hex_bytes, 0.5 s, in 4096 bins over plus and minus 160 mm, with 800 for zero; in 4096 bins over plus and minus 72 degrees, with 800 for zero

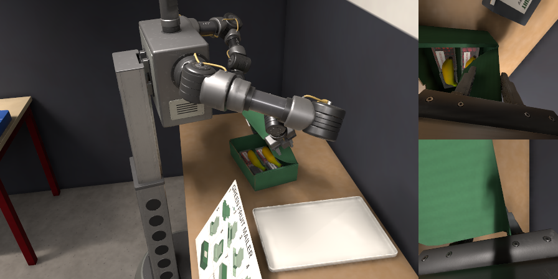R 258 877 1245, 29 86 42, 86 -43 27, 47. L 177 877 1495, 48 86 -18, 86 -43 28, 47. Base. Camera 1835, -3 55 84, 100 5 0

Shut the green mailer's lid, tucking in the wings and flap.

7D267A85D7F88007FE94182767C8547F87FC802941800800800
